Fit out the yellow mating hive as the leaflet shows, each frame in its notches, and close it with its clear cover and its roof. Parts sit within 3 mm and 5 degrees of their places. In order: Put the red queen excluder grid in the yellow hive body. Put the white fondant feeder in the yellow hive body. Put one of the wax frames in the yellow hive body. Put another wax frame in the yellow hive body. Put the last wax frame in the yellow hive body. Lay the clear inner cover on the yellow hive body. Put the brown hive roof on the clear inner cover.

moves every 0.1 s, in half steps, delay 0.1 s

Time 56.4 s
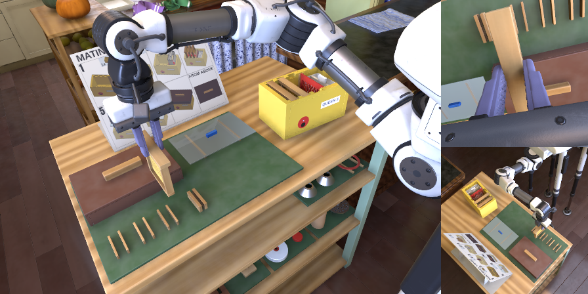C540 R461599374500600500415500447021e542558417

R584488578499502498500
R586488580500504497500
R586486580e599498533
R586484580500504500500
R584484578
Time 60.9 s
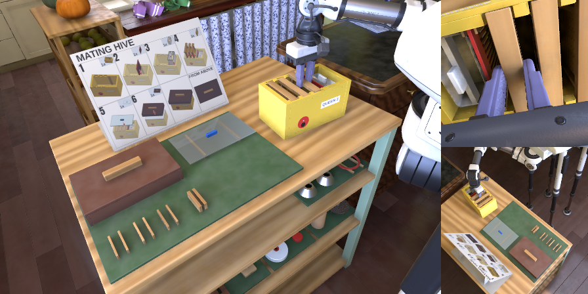C540 R552619457500600501410500456021e634576421

R500508503499500498500
hold
hold
R500502500500500500515
R500502500500500500506
hold
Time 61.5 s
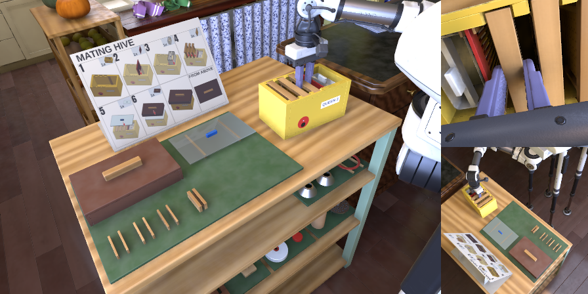C540 R552620458500600500410500456021e633577422

hold
R500498500
R500478500
R496458498
R470450488500510500500
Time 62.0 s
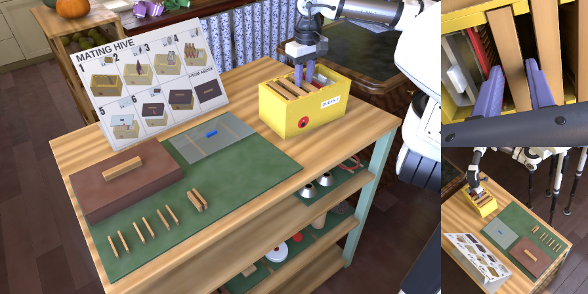C540 R552616457500600500410500456027e633575422

R442452480500522500500
R426470475500530500500e443458516
R426488475500536500500
R430500477500538500500
R434504479500538500500
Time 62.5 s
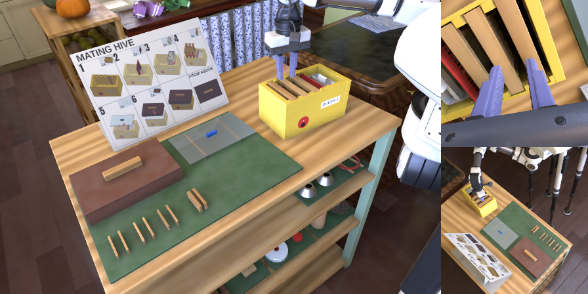C540 R534609452501600500402501482027e619565426

R437508479500538500500
R442508480501538502500
R445508480501538502500e458494511
R445508480500536500500e454514520
R445510480498536501500e451516519
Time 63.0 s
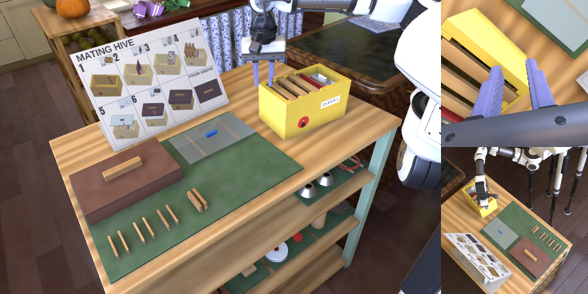C540 R518611446501600500401501517027e606564429

R446512482500538503500
R448512483501538502500
R446512482500538500500
R445516483500538500500e449516513
R446516482500538500500e450526515
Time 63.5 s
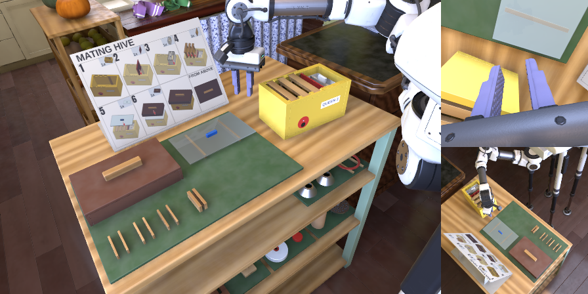C540 R504615442500600500414501550027e593565432

R445520480501536502500
R442524480501536502500
R438532481500538500500
R435542481500536500500
R442556480501532502500
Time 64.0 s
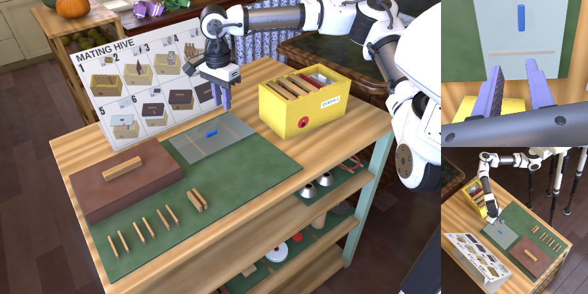C540 R488623437501600500436501576027e578568433

R453564484501524502500
R472558492500514500500
R490544498
R500524500
R500508500
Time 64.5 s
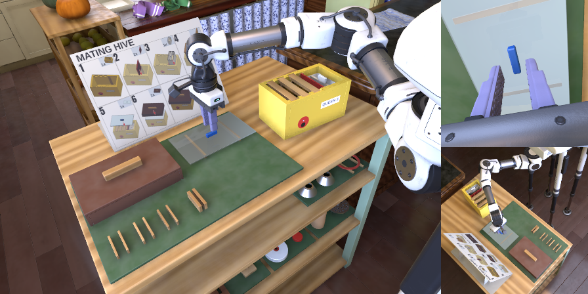C540 R481635434500600500445500584027e572573434

hold
hold
R500514500
R500528500
R499530498
R499522498
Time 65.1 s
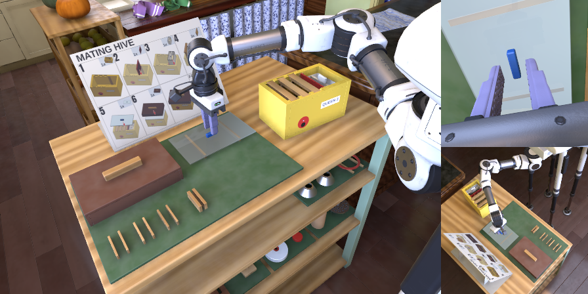C540 R481639434500600500445500584027e571575435

R500510500501500502500
hold
hold
R500500500500500500473
hold
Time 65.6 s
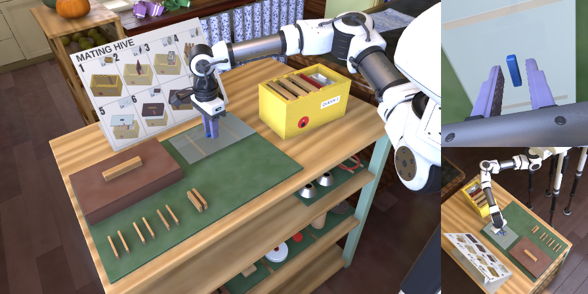C540 R481641434500600500445500584027e572576435

hold
hold
hold
hold
R500496500
R500476500
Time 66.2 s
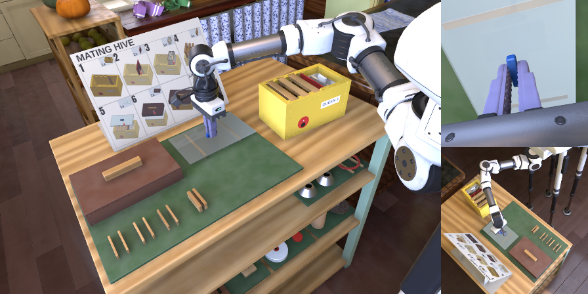C540 R481641434500600500445500584009e572575435

R500454500
R500442500
R502442499
R500462500
hold
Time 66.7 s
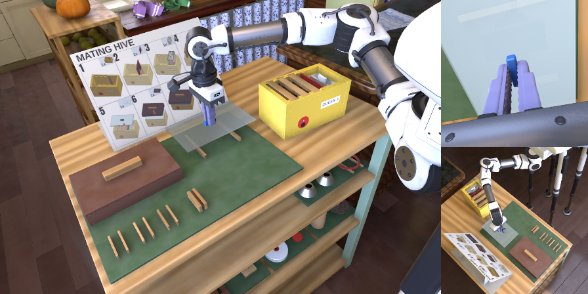C540 R481629434500600500445499584009e572570433

hold
hold
R504472502
R510442502
R528422508
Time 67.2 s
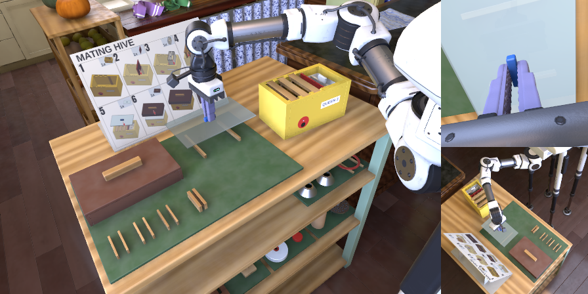C540 R482623435500600500445499584009e573567433

R548418515500502500500e542480497
R570428526500504500500e562496503
R585448529499506498500e574498502
R595468531499506498500
R599480533499506498500
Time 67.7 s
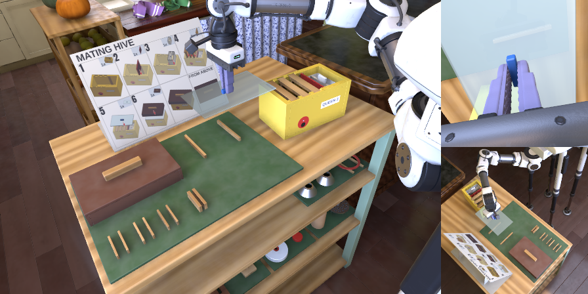C540 R501607441500600500448499585009e590564432

R602492536500506500500
R602500536500506500500
R602504533
R602504533500504497500
R603506535502506499500
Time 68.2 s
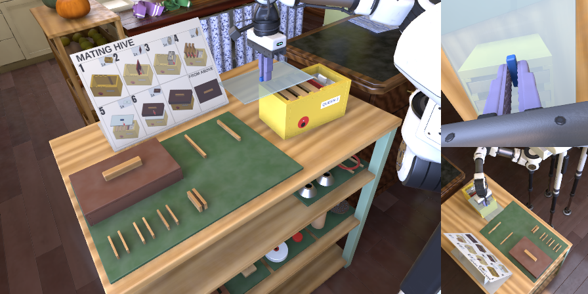C540 R528607450500600501452499588009e614566428

R602508533500506500500e582500464
R596512532e573500463
R585514529499504498500
R558520520
R530522509
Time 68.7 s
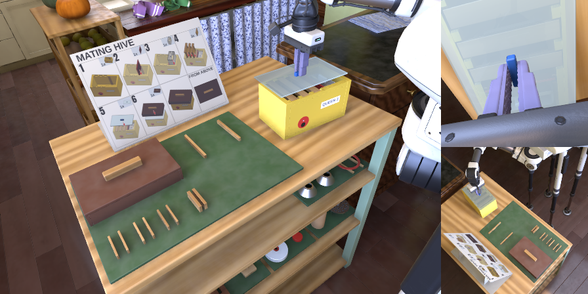C540 R551610457500600500456500590009e632569420

R510516502
hold
hold
R500498500
R500500500
R501506502
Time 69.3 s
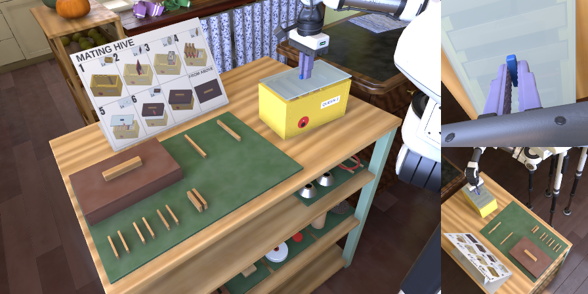C540 R553613458500600500456500590009e633570419

R501512502503500500500
R500512500
R500510500500500500500
R500506500
hold
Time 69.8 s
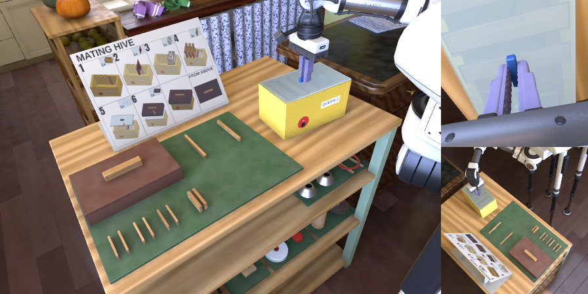C540 R553615458500600501456499590009e634571420

hold
R500504500500500500515
R500504500500500500509
hold
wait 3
R499486498
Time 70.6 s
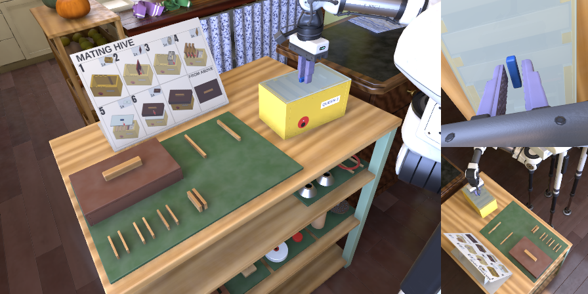C540 R553616458500600501456499590018e634571420

R496462498
R474450487500500500518
R440456471
R416470457500498500500
R404486452
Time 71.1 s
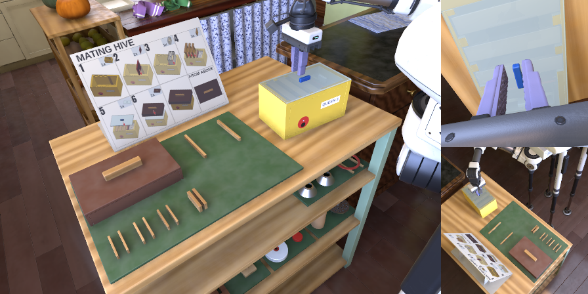C540 R542606452500600501455499589028e625565422

R401498449500498500500
R403504450500498500500
R403510450500496500500
R401512449
R400514450498496501500
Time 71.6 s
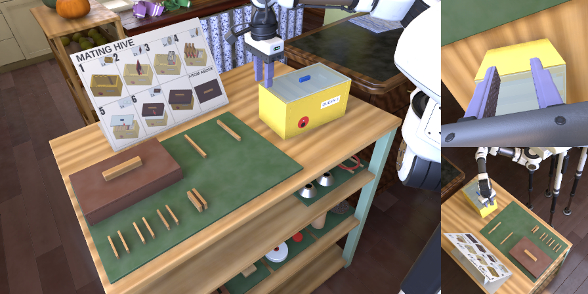C540 R515607439501600501453500588036e604561429

R400514450e407524525
R400516450500498500500e402530523
R400518450501496502500
R401516449501496502500
R403516450500496500500
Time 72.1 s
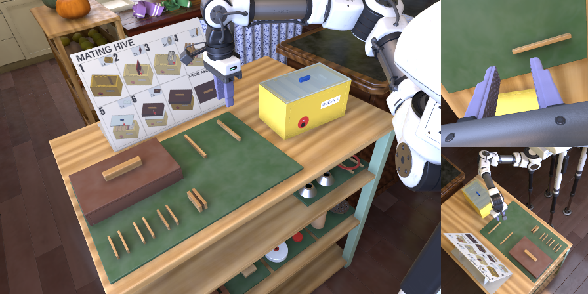C540 R489611426500600500450500587036e578565432

R403516450
R403518450500496503500
R403516450500496503500
R403516450
R401518449500498500500
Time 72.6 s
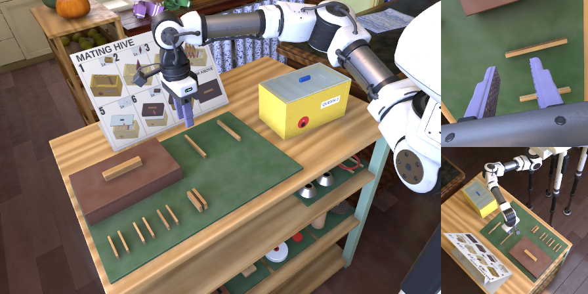C540 R462616413500600500448500585036e551567427

R401520449500496500500
R403520450501496502500
R404520452
R405520453501498502500
R409522455
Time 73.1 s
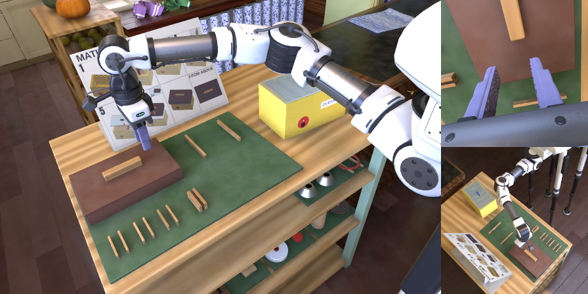C540 R436621399501600500446500584036e525572412

R428524466e435518437
R456528481e463512461
R481522495
R494512499
R499502498498498501500
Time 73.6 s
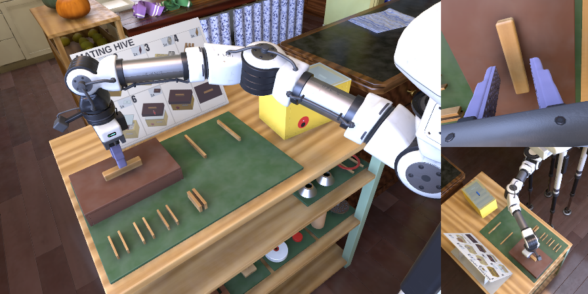C540 R426627394500600500445500584036e515576402

R500500500
R501500502500500500500
hold
R500502500
R500518500
R501536502
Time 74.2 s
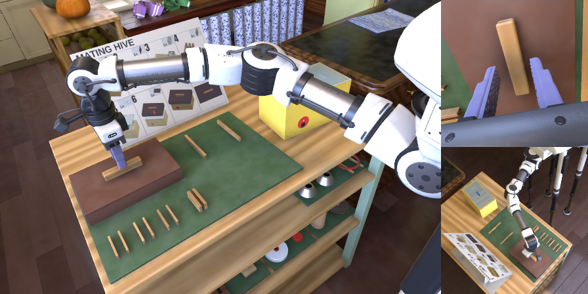C540 R426628394500600500445500584036e515576403

R501540502
R500530503
R500516500
hold
hold
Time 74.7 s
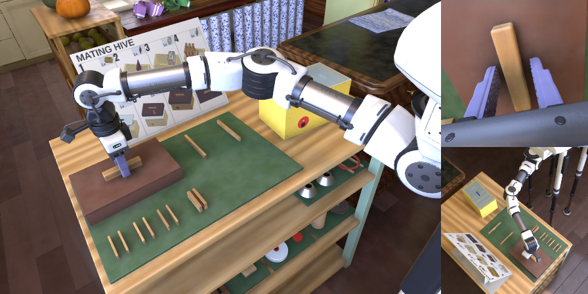C540 R426634394500600500445500584036e516579404

R500500500500500500464
hold
hold
hold
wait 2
R500496500
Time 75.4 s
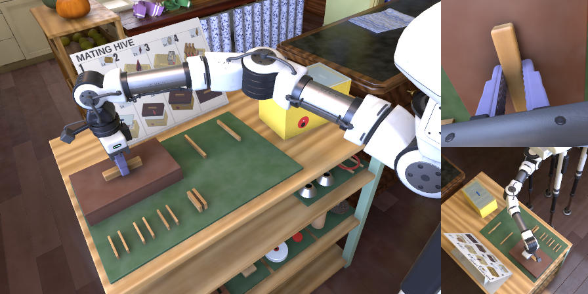C540 R426634394500600500445500584019e516579404

R500476500
R500452500
R500438500
R500440500
R500462500
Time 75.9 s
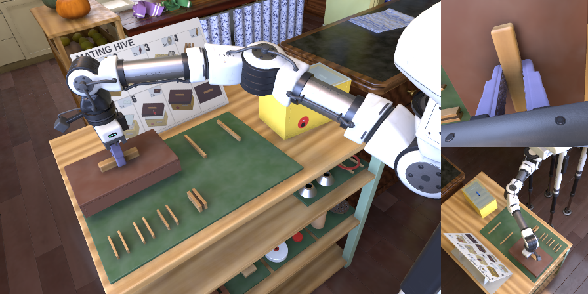C540 R426624394500600500445500584019e515575402

R500484500
hold
hold
R514474507
R530450514
R557440528
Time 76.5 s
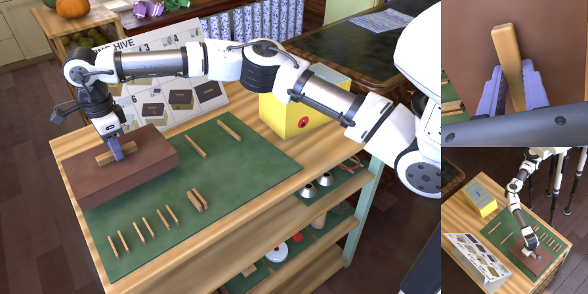C540 R428619395500600500445500584019e518571403

R580446538500502500500
R593452548
R597458550499502498500
R599466551499504498500
R599470551
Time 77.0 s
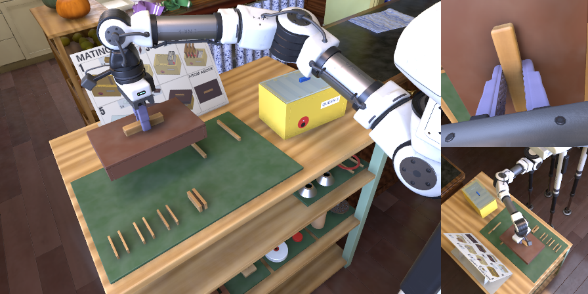C540 R450606406500600500446500584019e541562419

R601472551
R601472551499502498500
R601474551499504498500
R601476551500504500500
R601478551500504500500
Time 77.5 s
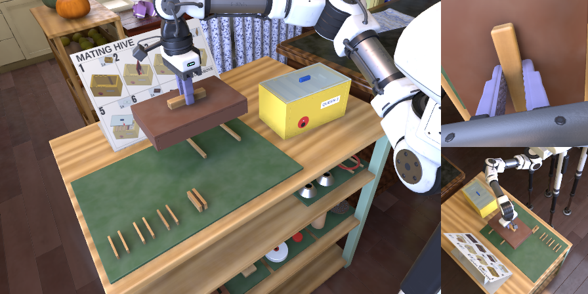C540 R476599420500600500449500586019e568558428

R601476551499504498500
R600476550499504498500
R600476550
R603476550500504500500
R601476551
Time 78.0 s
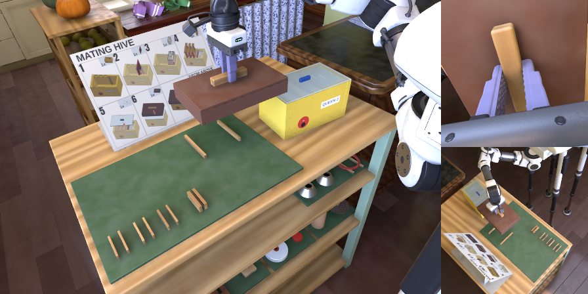C540 R503594433500600500451500587019e593557429

R601478551499504498500
R601482551499504498500
R603486553
R603490553500502500500e578510478
R601498551
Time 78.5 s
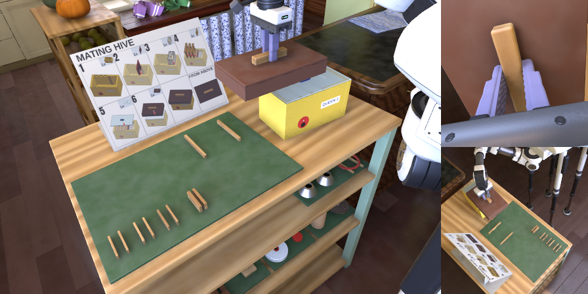C540 R530589447500600499454500589019e615560424

R597508550500504500500
R583530541
R564552531
R534554516
R512544506
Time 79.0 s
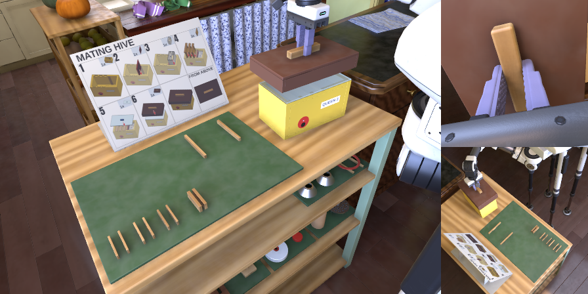C540 R552597457500600499455500590019e630568421

R501524502
R500506500
hold
hold
hold
R500504500502500499500
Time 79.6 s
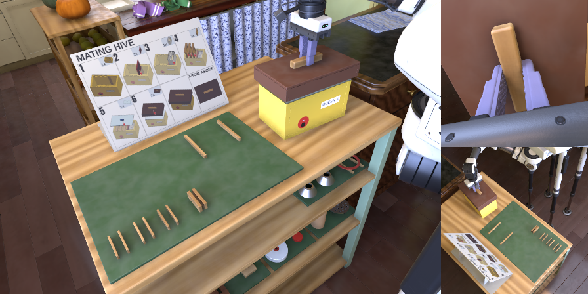C540 R553602458500600499455500589019e631570421

R498510501
R498514501
R500516500
R502516499
R502514499
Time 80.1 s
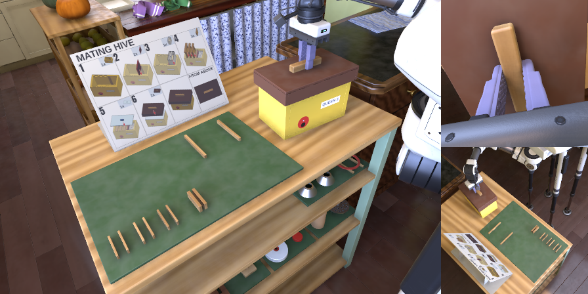C540 R552606458500600500455500589019e631571421

R500512500
R499512498
R499512498
R500510500
hold
